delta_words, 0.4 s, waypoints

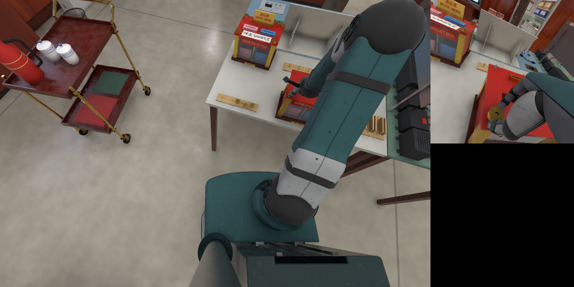R 368 707 579, -18 97 19, 67 -3 74, 12, tips 16 28 124, 15 64 125, 7 45 63. Base. Head 0 66. Camera 1716, 0 91 41, 100 0 0

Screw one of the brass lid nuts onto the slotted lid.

R up 4 away 6 tipaway 1 ccw 14 tipright 14 open 21t499482499i500518500m500499505 B500500500
